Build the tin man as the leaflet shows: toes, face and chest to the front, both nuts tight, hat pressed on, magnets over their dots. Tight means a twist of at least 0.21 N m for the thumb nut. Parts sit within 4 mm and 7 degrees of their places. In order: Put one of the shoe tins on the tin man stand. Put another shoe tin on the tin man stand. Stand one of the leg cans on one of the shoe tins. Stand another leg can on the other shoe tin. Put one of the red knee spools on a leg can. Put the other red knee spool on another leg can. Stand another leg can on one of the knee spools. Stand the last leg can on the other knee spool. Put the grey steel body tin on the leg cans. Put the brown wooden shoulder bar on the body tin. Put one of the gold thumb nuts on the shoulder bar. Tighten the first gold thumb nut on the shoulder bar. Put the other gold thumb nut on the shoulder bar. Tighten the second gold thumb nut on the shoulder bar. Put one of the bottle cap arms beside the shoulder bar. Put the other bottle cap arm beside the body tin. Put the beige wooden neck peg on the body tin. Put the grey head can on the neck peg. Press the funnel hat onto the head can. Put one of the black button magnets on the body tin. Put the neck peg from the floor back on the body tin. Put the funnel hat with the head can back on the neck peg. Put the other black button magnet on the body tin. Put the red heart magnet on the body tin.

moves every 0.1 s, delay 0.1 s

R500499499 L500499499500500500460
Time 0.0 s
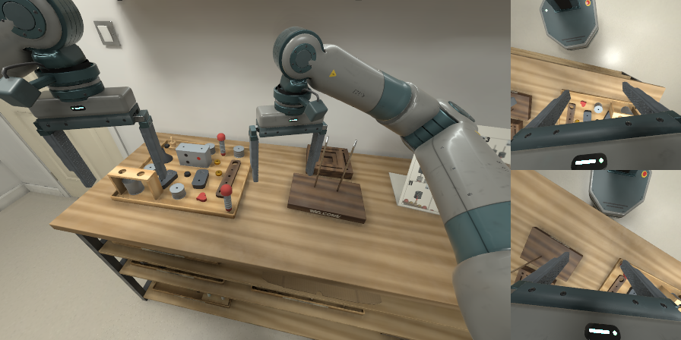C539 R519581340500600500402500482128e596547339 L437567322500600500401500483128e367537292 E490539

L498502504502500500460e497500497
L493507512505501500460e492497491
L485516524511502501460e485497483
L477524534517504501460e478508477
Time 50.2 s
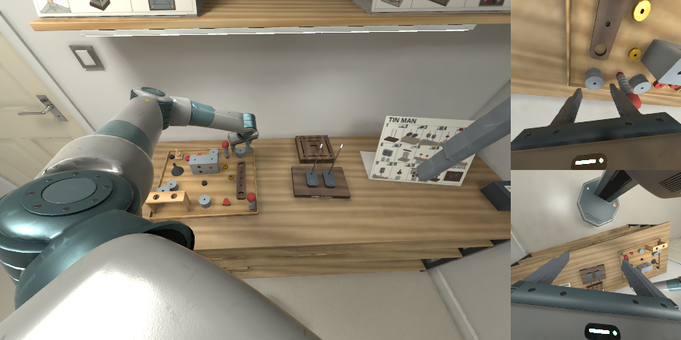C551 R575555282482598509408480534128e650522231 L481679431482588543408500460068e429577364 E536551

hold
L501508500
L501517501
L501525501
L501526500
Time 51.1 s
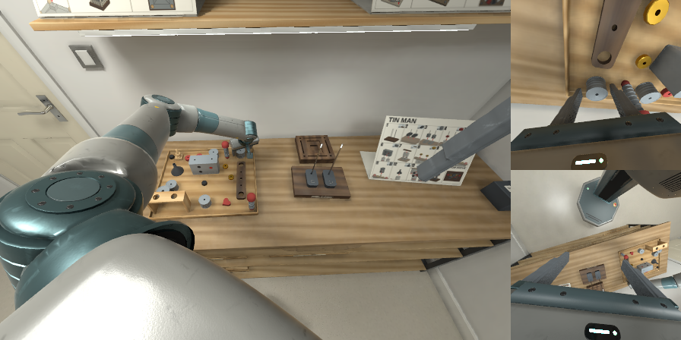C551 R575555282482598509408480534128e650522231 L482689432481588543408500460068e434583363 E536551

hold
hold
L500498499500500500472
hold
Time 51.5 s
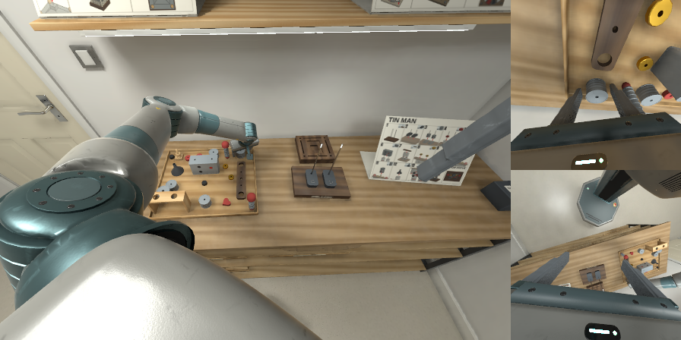C551 R575555282482598509408480534128e650522231 L482690432482588543408500460067e434583363 E536551

hold
hold
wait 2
L506491504
L513482508
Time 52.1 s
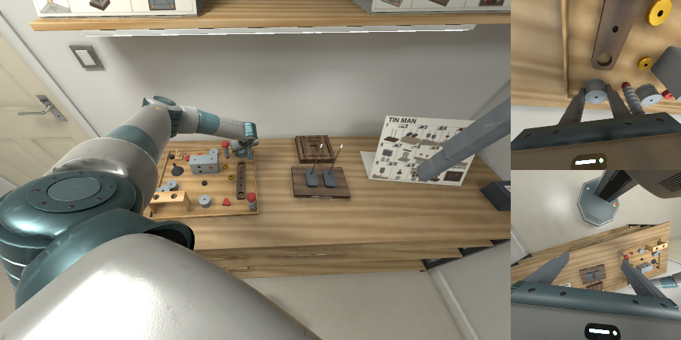C551 R575555282482598509408480534128e650522231 L482690432482588543408500460049e434583364 E536551

L525470508500501500500
L534461502500502500500
L543456490500504500500
L547454479500506500500
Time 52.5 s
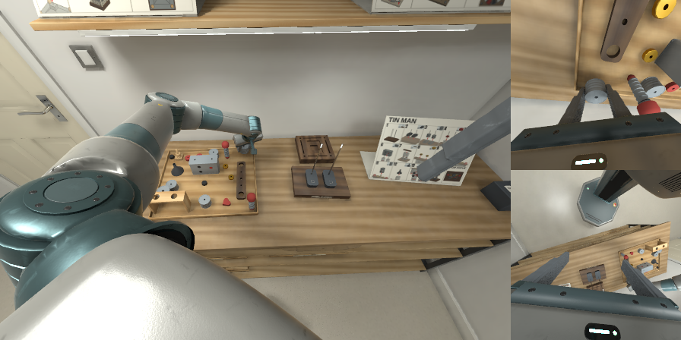C551 R575555282482598509408480534128e650522231 L490681434482588543408500462049e438579366 E536551

L549454472500507501500
L550454469500507501500
L550454468500508500500
L551455467500508500500
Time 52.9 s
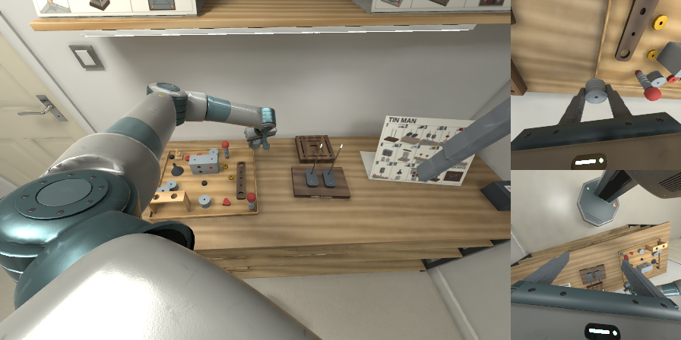C550 R575555282482598509408480534128e650522231 L505667426485588545405500469049e442574368 E536551

L551456467500508500500
L552456467500508500500e531481507
L554457467500509500500e534482506
L555458467500510500500
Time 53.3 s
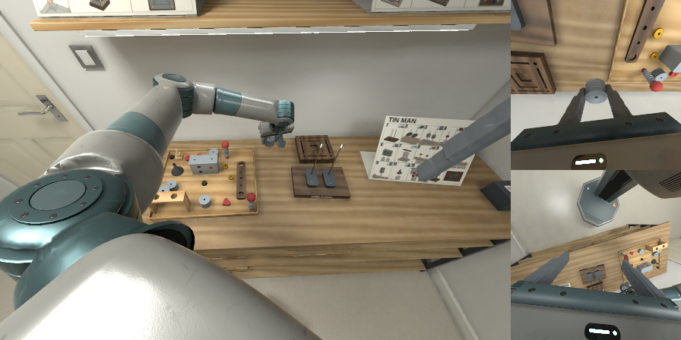C551 R575555282482598509408480534128e650522231 L522653416490588546403501477049e449568370 E536551

L556460467500510500500
L556461468500510500500
L557463468500510500500
L557464468500510500500
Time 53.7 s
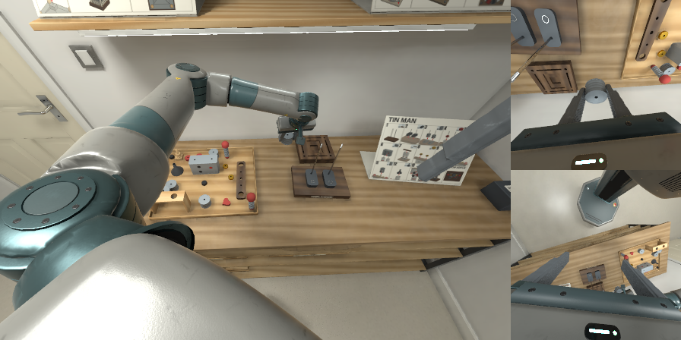C551 R575555282482598509408480534128e650522231 L540640406495588547401501488049e461563371 E536551

L558466469500510500500
L556470470500509500500
L549477475500508500500
L539486479
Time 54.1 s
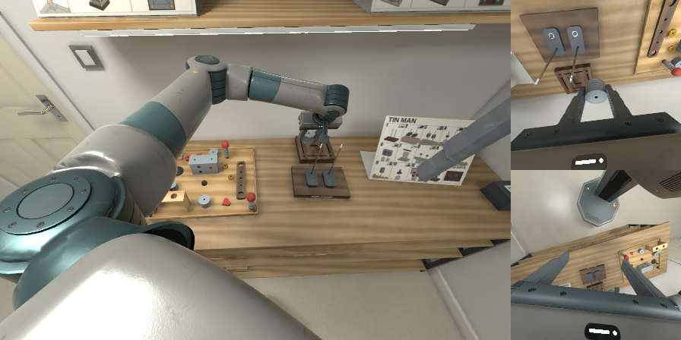C550 R575555282482598509408480534128e650522231 L558630396500588547400500499049e475558370 E536551

L526495486500503500500
L515501491
L506503496
L502502498500501499500
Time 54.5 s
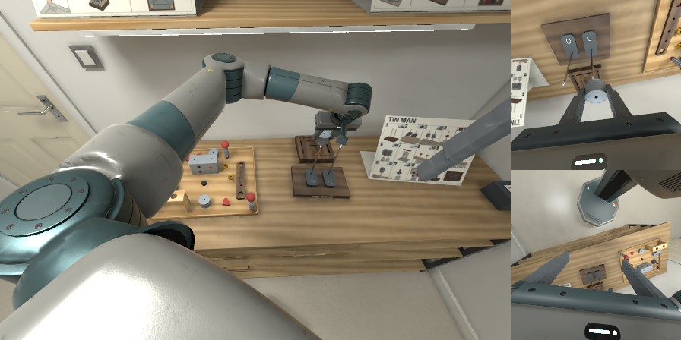C550 R575555282482598509408480534128e650522231 L567628392501588547400500503049e482558369 E536551

hold
L499499499
L499499499500500500500
hold
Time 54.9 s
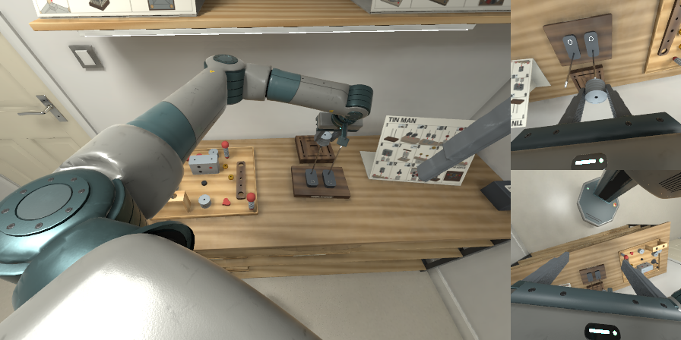C550 R575555282482598509408480534128e650522231 L568629392502588547400501503049e481559369 E536551

hold
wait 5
L498499500
hold
hold
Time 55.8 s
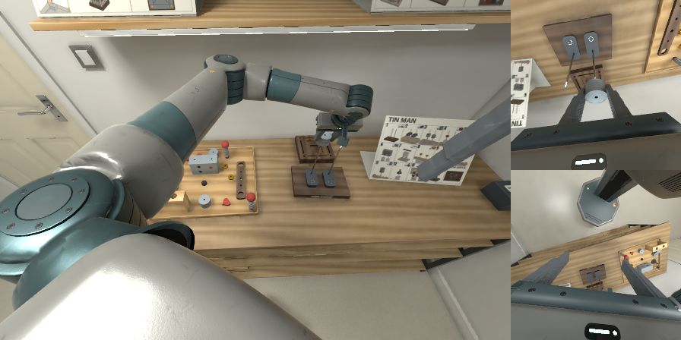C550 R575555282482598509408480534128e650522231 L567629392502588547400500503049e481559369 E536551

L498499499
hold
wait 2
L499503498
L499507498
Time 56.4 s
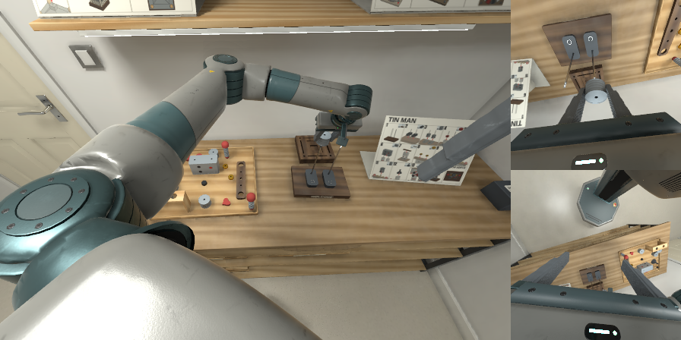C550 R575555282482598509408480534128e650522231 L567629392502588547400500503049e481559369 E536551

L499509498
L499509498
hold
hold
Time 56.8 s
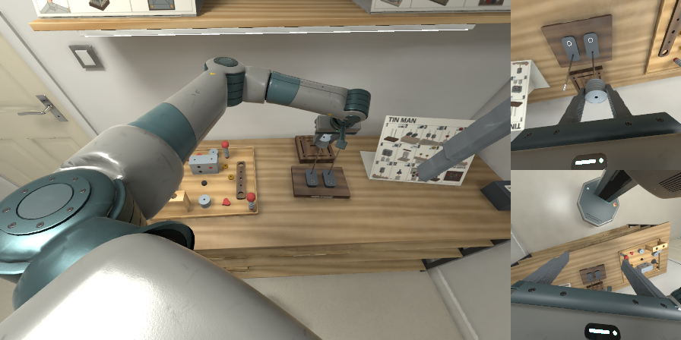C550 R575555282482598509408480534128e650522231 L567632392502588547400500503049e481560368 E536551

hold
hold
L499509499
L499520500
L499535500
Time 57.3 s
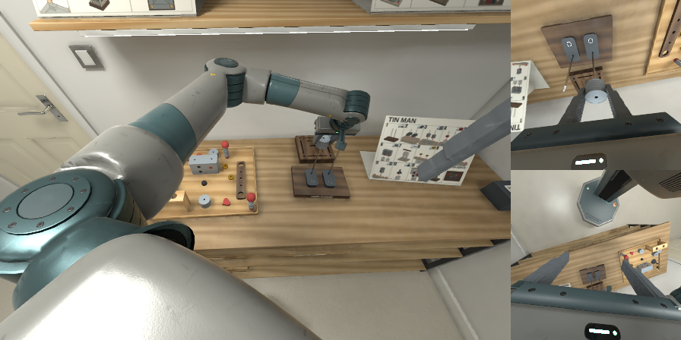C550 R575555282482598509408480534128e650522231 L567634392502588547400500503049e482562368 E536551

L500544500
L499551499
L499554499
L499555498
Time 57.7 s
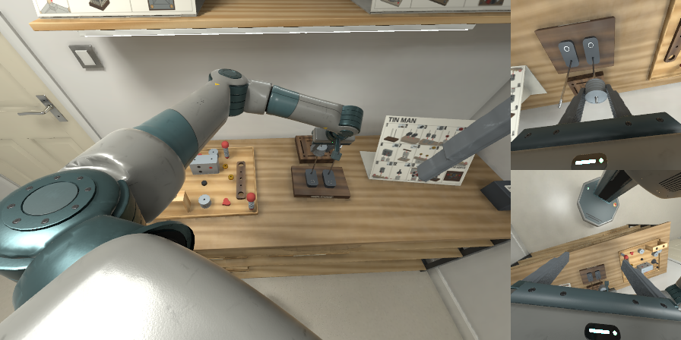C550 R575555282482598509408480534128e650522231 L567648392501588547400500503049e483570366 E536551

L500555499
L500554499
L500551499
L499544499
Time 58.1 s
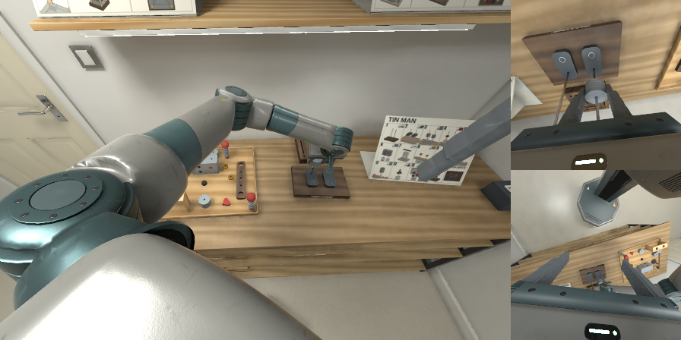C550 R575555282482598509408480534128e650522231 L567666392501588547400500503049e485580363 E536551

L498535499
L499525499
L499517498
hold
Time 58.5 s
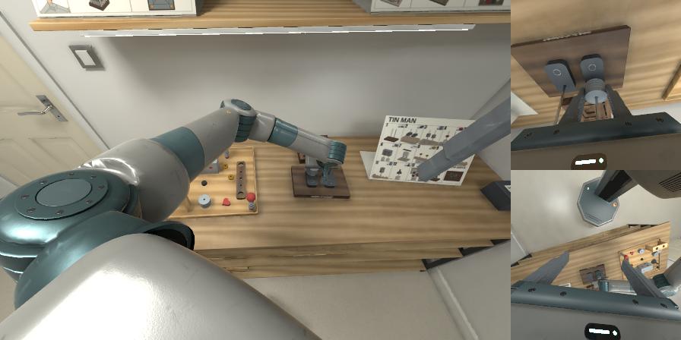C550 R575555282482598509408480534128e650522231 L567678392502588547400500503049e487585360 E536551

hold
hold
hold
L499499500500500500514
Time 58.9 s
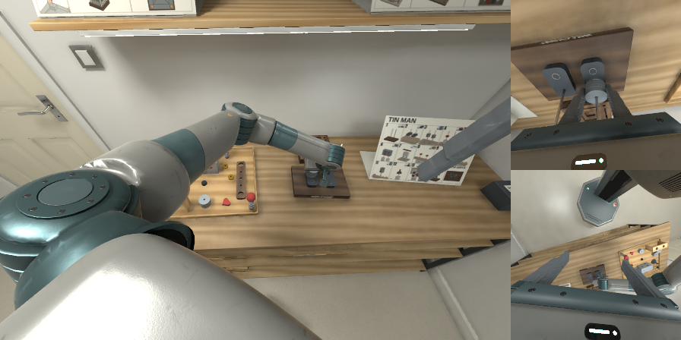C550 R575555282482598509408480534128e650522231 L567679392502588547400500503049e487586360 E536551

L499499500500500500512
hold
hold
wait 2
L499489493
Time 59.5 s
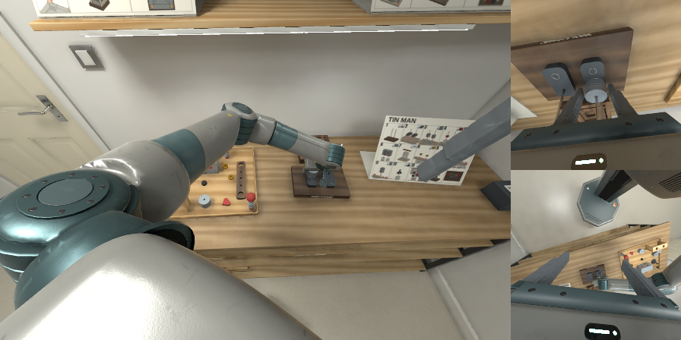C550 R575555282482598509408480534128e650522231 L567679392502588547400500503061e487586360 E536551

L498479487
L496466481
L491460478500499500507
L481461479500495500500
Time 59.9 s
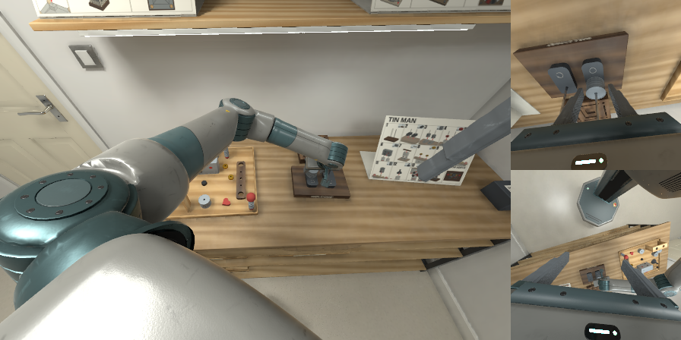C550 R575555282482598509408480534128e650522231 L566671387502588547400501503068e485582362 E536551

L467469482500489500500
L449480486500481501500
L434489489500474501500
L424495490500469501500
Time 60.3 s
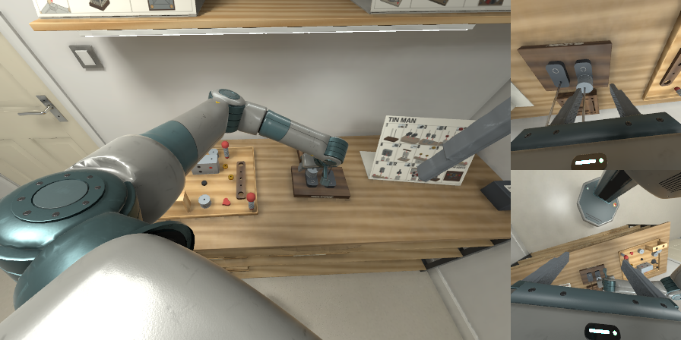C550 R575555282482598509408480534128e650522231 L553663382494588547401501487068e476579366 E536551

L420497489500465500500
L418499487500462500500
L418500485499459501500
L418502483499458501500
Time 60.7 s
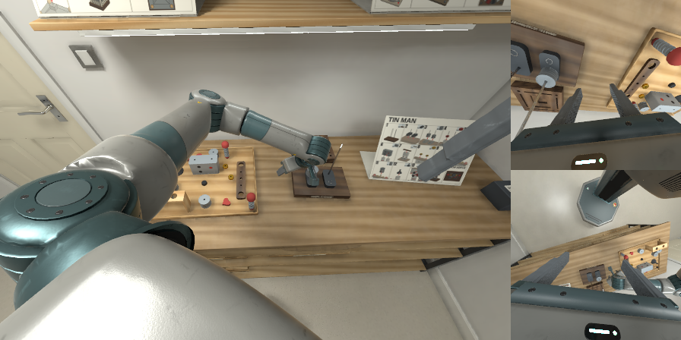C550 R575555282482598509408480534128e650522231 L528662378477588541414501450068e462581367 E536551

L419502481499457501500e457505499
L420504479500456501500e456500499
L421505477500456501500e454500497
L422507476500456501500e450501494
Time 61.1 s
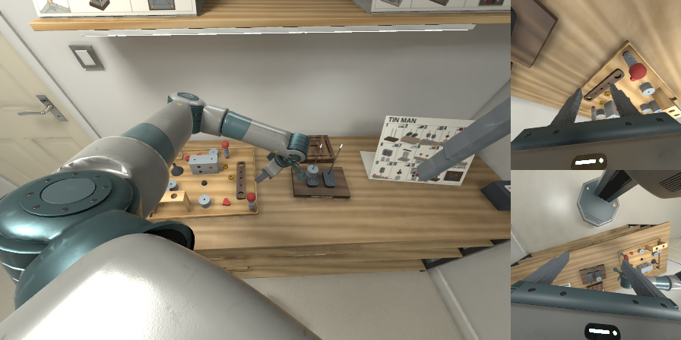C550 R575555282482598509408480534128e650522231 L503664373461588526447501416068e447582366 E536551

L424508475499457501500
L426510474499458501500
L427511473499460501500
L428513472500463500500
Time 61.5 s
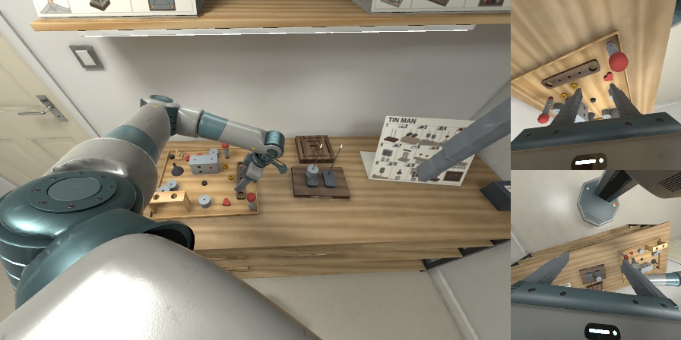C550 R575555282482598509408480534128e650522231 L479667365453588504491500400068e429583363 E536551

L430514473500466500500
L432516475500469500500
L436518480500473501500
L447519487500479501500
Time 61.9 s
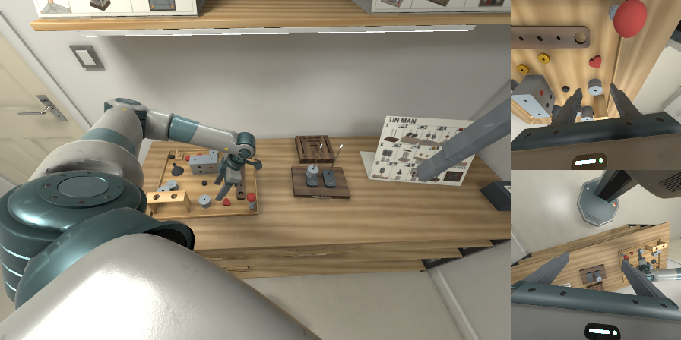C550 R575555282482598509408480534128e650522231 L457672357455588488527500404068e409580356 E536551

L460519494500485500500
L475515500500491500500
L486512502
L494507502
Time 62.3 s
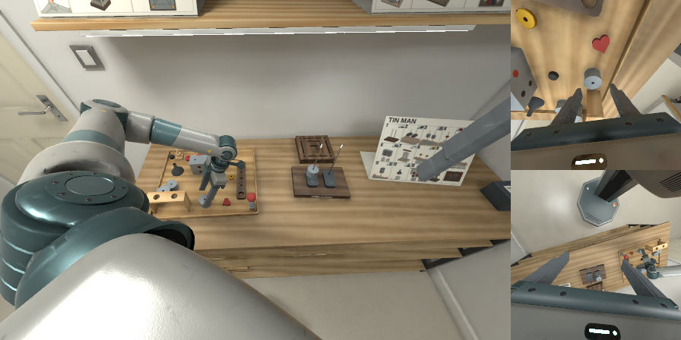C550 R575555282482598509408480534128e651522231 L446678356457588481539500408068e402579352 E536551

hold
hold
hold
hold
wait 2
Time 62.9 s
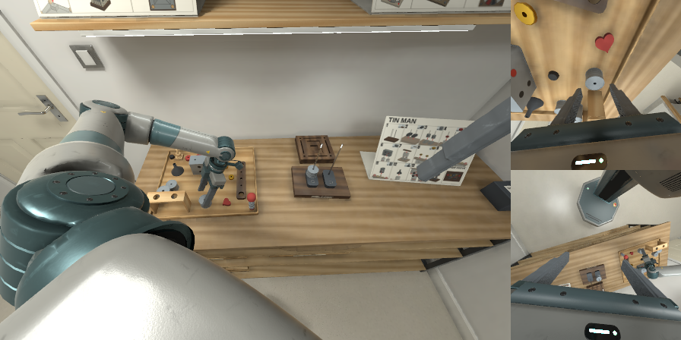C550 R575555282482598509408480534128e650522231 L446679357457588481540500408068e402579352 E536551

L502498499
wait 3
L500499498
hold
L500501498
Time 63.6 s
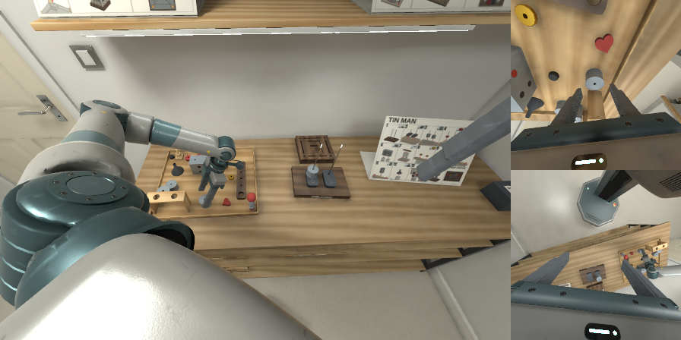C550 R575555282482598509408480534128e650522231 L446679357457588481540500408068e402579352 E536551

L498508499
L497517499
L497523499
L498525499
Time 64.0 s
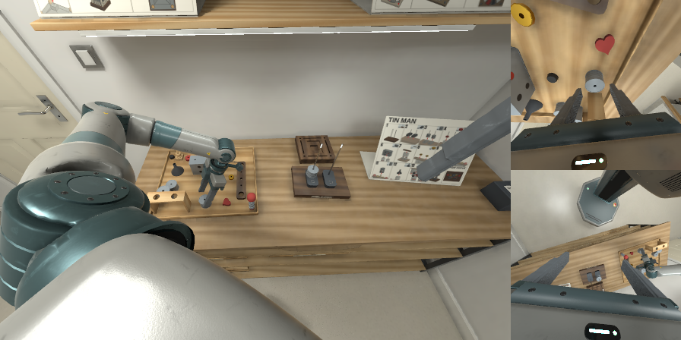C550 R575555282482598509408480534128e650522232 L445684357457588481540500408068e403581352 E536551

L499521499
L500515499
L500509498
hold
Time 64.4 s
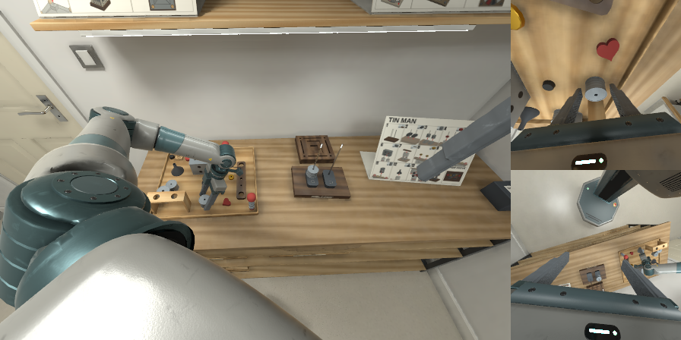C550 R575555282482598509408480534128e650522231 L445690357456588481540500408068e405584352 E536551

hold
hold
L500498500500500500473
hold
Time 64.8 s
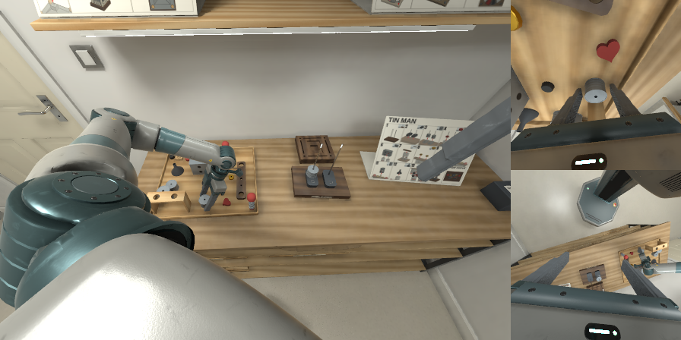C550 R575555282482598509408480534128e650522231 L445690356457588481540500408065e405584352 E536551

hold
hold
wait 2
L506492504500500500490
L514484511500501500500
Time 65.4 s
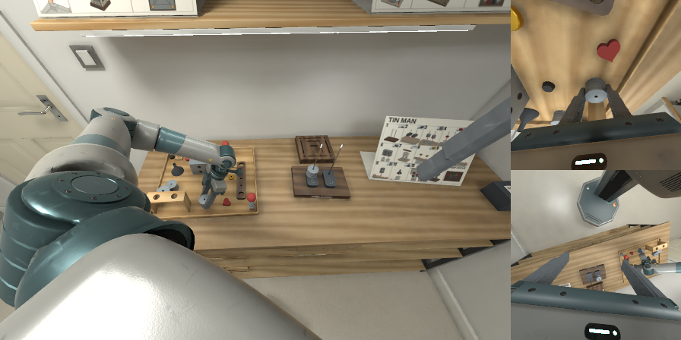C550 R575555282482598509408480534128e650522231 L445690357457588481540500408048e405584352 E536551

L526473517500505500500
L536464520500511500500e524493516
L546459520500520500500
L552456518500528500500
